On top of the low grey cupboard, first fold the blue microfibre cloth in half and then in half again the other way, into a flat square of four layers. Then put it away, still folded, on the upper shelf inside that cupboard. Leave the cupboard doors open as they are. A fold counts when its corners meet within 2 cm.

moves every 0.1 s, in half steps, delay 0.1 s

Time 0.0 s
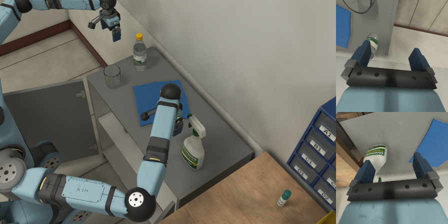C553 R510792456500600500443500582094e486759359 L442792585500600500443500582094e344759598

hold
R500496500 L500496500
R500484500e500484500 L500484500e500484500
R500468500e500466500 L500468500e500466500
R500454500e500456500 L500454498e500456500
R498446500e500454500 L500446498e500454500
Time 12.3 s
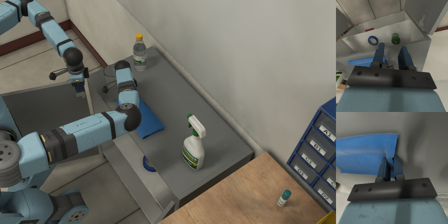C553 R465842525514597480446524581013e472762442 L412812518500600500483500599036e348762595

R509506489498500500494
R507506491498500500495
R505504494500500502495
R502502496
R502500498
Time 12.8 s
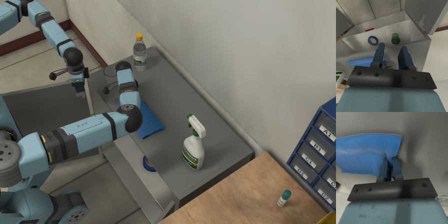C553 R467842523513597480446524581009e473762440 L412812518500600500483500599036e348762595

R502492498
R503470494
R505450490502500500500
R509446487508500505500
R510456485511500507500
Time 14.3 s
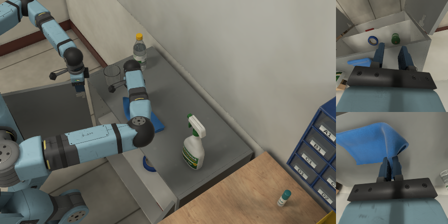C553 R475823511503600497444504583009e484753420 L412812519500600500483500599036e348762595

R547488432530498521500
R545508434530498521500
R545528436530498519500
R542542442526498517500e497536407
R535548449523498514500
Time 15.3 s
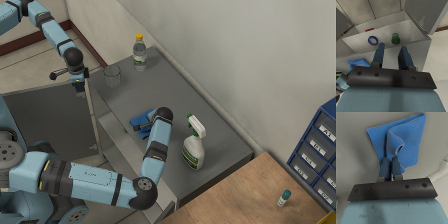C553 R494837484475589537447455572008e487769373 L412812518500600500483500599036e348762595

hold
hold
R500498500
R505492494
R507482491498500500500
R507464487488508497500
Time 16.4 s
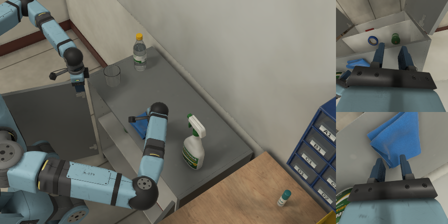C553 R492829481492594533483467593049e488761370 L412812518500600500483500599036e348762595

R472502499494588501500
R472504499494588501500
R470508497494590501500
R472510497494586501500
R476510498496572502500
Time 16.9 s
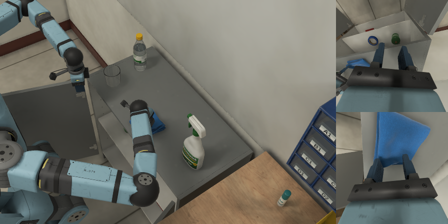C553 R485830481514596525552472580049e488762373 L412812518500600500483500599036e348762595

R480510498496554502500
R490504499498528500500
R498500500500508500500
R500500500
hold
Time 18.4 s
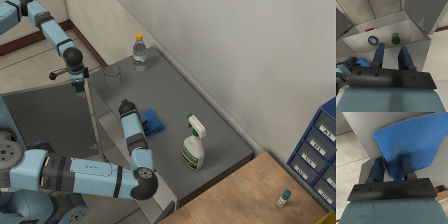C553 R479842482522597514580474555037e487769381 L412812518500600500483500599036e348762595

R510506505500500500490
R510504505500500500490
R510506505500500502492
R512504505500500502492
R510504505500500500492
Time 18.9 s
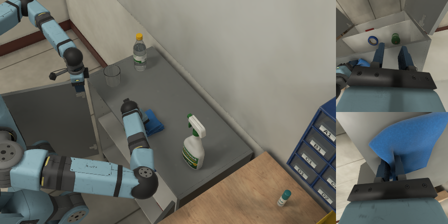C553 R481841484522596515579474555013e487768382 L412812518500600500483500599036e348762595

R506504503498500500494
R502502500498500502494
R502500500500500502494
R502494498500502500495
R500478498500502500495
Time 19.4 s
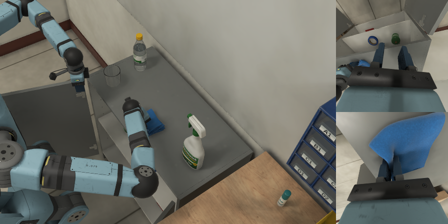C553 R482840484521597515579474555010e488768382 L412812518500600500483500599036e348762595

R500458500500500500495
R500440500500498498495
R502434500503500494500
R502440500507500491500
R502450502507500489500
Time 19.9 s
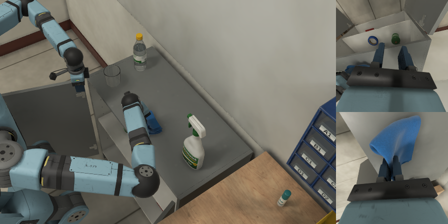C553 R482828484523596516579472554009e488763380 L412812518500600500483500599036e348762595

R502472502505500492500
R502490500
R500500500
hold
hold
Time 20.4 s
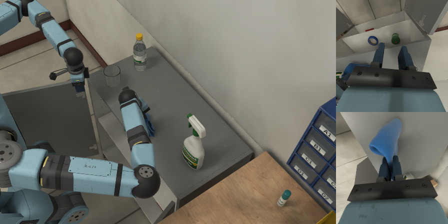C553 R483821484528594519578466553009e489760379 L412812518500600500483500599036e348762595

hold
R494484495e503484494
R491468489
R489462487
R487466489
R495480493
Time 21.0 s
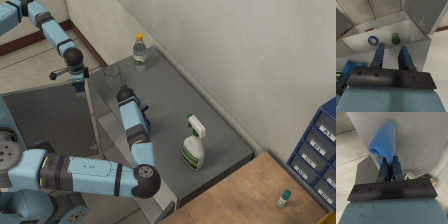C553 R480815482528594519577466553009e489756376 L412812518500600500483500599036e348762595

R498494498
hold
hold
hold
hold
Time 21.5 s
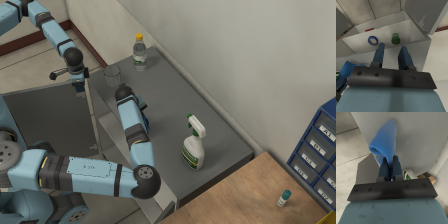C553 R480813481528594519578466553009e489756376 L412812518500600500483500599036e349762595

hold
hold
hold
hold
hold
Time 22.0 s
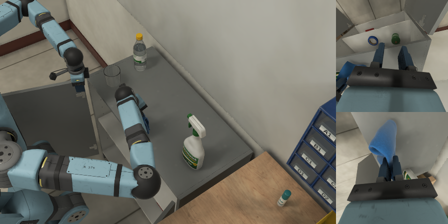C553 R480813481528594519578466553009e489756376 L412812518500600500483500599036e349762595

hold
hold
hold
hold
hold
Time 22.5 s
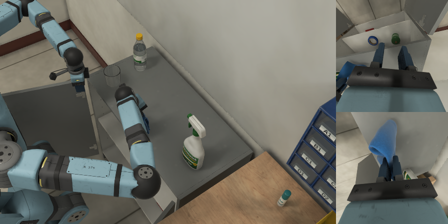C553 R480813481528594519578466553009e489756376 L412812518500600500483500599036e349762595

hold
R521500514500500500500
R545500531498500502500
R564502545495500506500
R573502552495498508500
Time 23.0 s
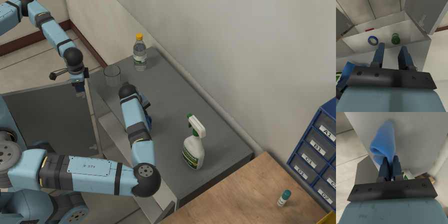C553 R486813486526595518578468554009e489756381 L412812518500600500483500599036e349762595

R569508549493498513500
R553514537490500515500
R513522509491500511500
R474528481493498507500
R457524468e500502478
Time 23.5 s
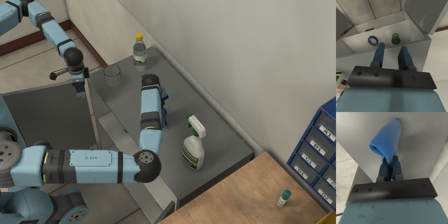C553 R498818494516598511581481556009e489758389 L412812519500600500483500599036e349762595

R455518467498500504500
R460512474
R470510479498500504500
R483504488
hold
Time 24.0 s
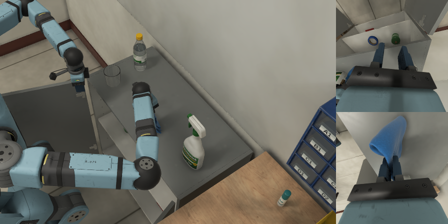C553 R488821487514599510581483557009e489759384 L412812518500600500483500599036e348762595

hold
hold
R491508493498500502500
R479516486498500504500
R472524479
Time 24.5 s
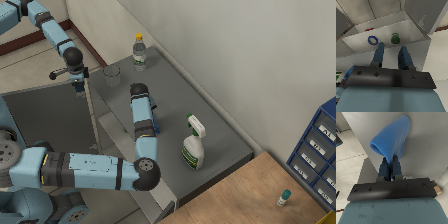C553 R485823485512599509581485557009e489760383 L412812518500600500483500599036e348762595

R468530477498500502500
R466534476
R466534476
R468534477500500502500
R468534479
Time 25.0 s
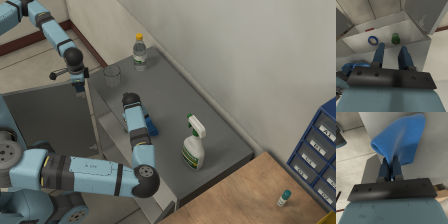C553 R476832479512599508581486557009e488764379 L412812518500600500483500599036e348762595

R472530481502500498500
R476528483505500494500
R481522486505500494500
R487516491503500494500
R492508495502500496500
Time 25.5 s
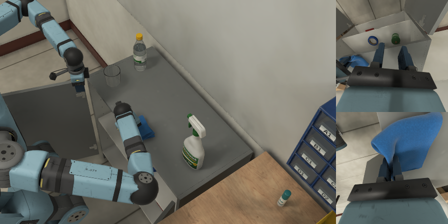C553 R470839475516598511580480556009e487768376 L412812518500600500483500599036e348762595

hold
R500502500
hold
R500498500
R498482498
R496462496500500498500
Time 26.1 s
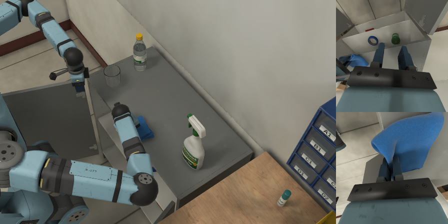C553 R470838474517598512580479556009e487767375 L412812518500600500483500599036e348762595

R495442493502498496500e505464486
R493430487502494496500e504460478
R495434469502482496500e498466456
R501448452502468496500e493470433
R510466443502456498500e488468418
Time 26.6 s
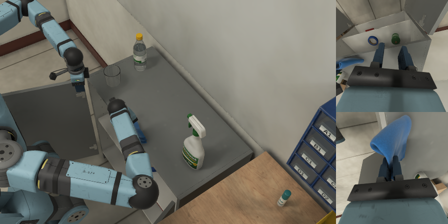C553 R469823469519597516574475563009e488760369 L412812518500600500483500599036e348762595

R516480441500448500500
R518486440500444500500
R514488439502442500500
R508490437504444498500
R496500437506448499500
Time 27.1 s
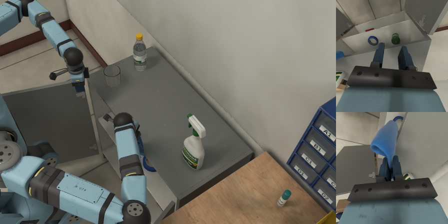C553 R472817453509596525534473590009e482754346 L412812518500600500483500599036e348762596

R479534450522464496500
R463568464539480496500
R460586476547490497500e454526433
R466592482547494495500
R473590487543496494500
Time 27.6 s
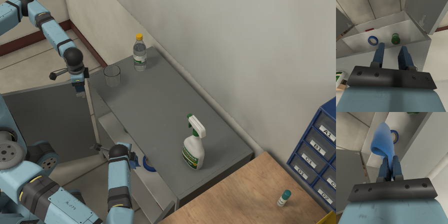C553 R465834441505582556510443582009e468759323 L412812518500600500483500599036e348762595

R481588488537496494500
R489572491527498495500
R494550495516500498500e490532497
R498538500510502497500e494528501
R500534502508502497500e484538494
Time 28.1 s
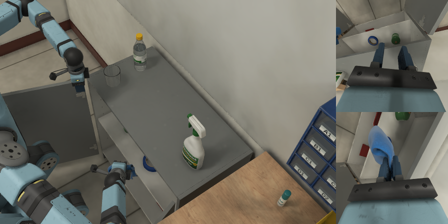C553 R462852439507568573507427568009e464769320 L412812518500600500483500599036e348762595

R502534500508502497500e471550485
R502534498508502497500e464556482
R506536497508504497500e458562482
R508540497508506497500e452566481
R508544497508508497500e447568485
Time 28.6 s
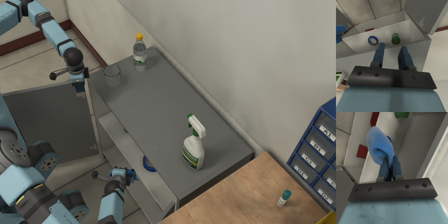C553 R463861439510564577506423563009e457781317 L412812518500600500483500599036e348762595

R508544497508508497500e447566489
R508548497508508497500e442568492
R517566496512516499500e422588496
R527584493514524501500e399606504
R543586492512532501500
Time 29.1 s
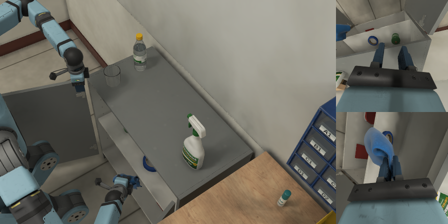C553 R467879438522556580513417554009e436806315 L412812518500600500483500599036e348762595

R561574494510538503500e392608531
R576558500506540503500
R588542507500540500500e411598569
R595526516498540498500e412598592
R595518518498538500500e419592608
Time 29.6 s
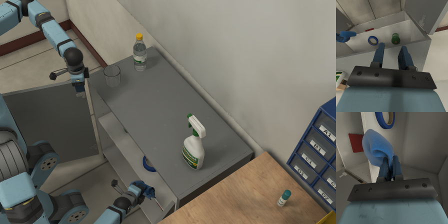C553 R486893438546553571529415544009e417827325 L412812518500600500483500599036e348762595

R579510516498530500500e435574606
R557504514500522500500e453552588
R531498509500514500500
R511496507
hold
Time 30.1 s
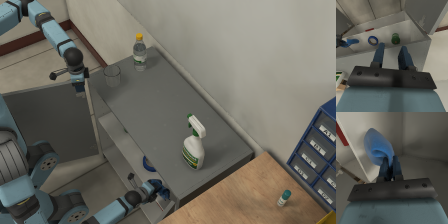C553 R501895440560554560538416538009e402843347 L412812518500600500483500599036e348762595

R502498504502500500500
hold
hold
hold
hold
R500498500502502500500
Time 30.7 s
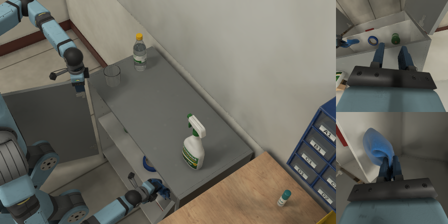C553 R501895440560553560537415538009e402844348 L412812518500600500483500599036e348762595

hold
hold
hold
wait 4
R515500516e508506521
R533500533e519512546
